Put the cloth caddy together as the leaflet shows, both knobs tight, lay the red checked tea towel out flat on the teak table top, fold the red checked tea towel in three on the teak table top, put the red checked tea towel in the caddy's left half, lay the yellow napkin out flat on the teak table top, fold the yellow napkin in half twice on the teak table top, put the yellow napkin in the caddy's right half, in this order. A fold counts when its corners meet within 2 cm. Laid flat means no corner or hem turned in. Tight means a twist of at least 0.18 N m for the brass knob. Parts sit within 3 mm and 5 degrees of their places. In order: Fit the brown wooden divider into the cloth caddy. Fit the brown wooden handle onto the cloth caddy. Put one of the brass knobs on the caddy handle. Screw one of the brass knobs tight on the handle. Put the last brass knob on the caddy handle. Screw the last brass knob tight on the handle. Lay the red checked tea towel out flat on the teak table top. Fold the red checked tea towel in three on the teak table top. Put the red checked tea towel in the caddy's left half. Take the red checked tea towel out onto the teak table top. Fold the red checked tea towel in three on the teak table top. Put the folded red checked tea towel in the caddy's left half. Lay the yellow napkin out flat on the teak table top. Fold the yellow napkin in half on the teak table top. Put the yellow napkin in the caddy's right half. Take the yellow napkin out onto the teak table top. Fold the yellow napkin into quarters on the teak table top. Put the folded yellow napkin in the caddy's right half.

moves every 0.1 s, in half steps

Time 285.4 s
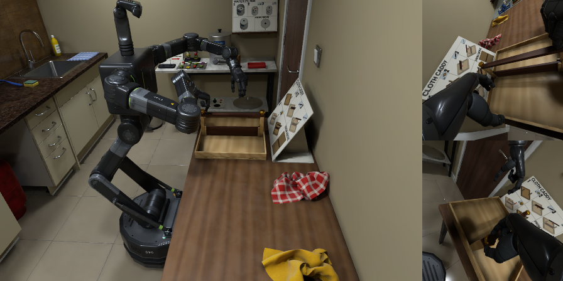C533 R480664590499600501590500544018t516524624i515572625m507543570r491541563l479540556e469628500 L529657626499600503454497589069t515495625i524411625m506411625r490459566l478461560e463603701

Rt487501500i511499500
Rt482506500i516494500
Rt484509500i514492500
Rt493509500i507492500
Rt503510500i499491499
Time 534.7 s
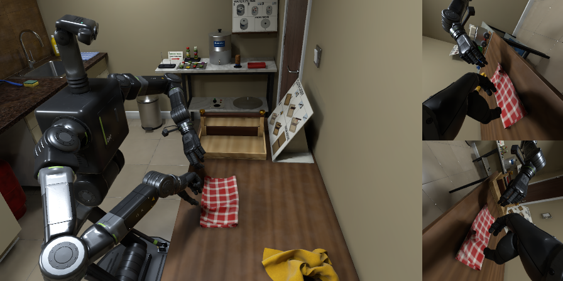C533 R477677442551586505505491599035t515523624i523572625m506573625r490541566l478539559e409637351 L480676491551585489507509599036t515478624i523426625m506428625r490460566l479461559e441630597

R514514498508496527500t500503500m500498500 L513514496498504526500t500501500i500499500m500501500r500500501l500501500
R514514498508498527500t500500501 L514514494498504526500t500496500i500502500m500502500r500500499l500500499
R514516498507498526500t500502500i500499500m500499500 L514516494497506528500t500501501r500500501l500500501
R514516498507496526500t500507499i500496499m500496499r500500498l501500499 L514516494499506529500t500498500
R514514498508496527500t500502500i500499500m500499500r500500501l501500500 L514516494497504528500t500493498i500504499m500504499r500500498l500500499
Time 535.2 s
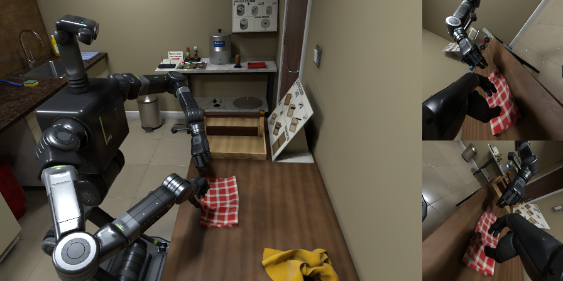C533 R480682442530595512505486599027t515527624i523569625m506569625r490541565l479539559e415638354 L483681489530594486508512599031t515475624i523429625m506430625r490460566l479461559e447627594

R514514498508498527500t500505499i500497499m500498499r500500499l500500499 L512516495497504528500t500499500i500503500m500502500r500500501l500500501e521496482
R514516498507498526500t500499500i500501500m500500501r500500501l500500501 L511516497497504528500t500498500i500501500m500501500r500499500l501500500
R513516500507498526500t500503500i500498500m500498500r500500499l500501500 L512514495498504526500t500503501m500500501r500500501l500500501
R512514499508498524500t500498501i500500501m500499501r500500501l500500501 L512514495498504526500t500501500
R512512499507498522500t500501500m500499499 L509512496497504523500t500496499i500502500m500503499r500500499l500500499
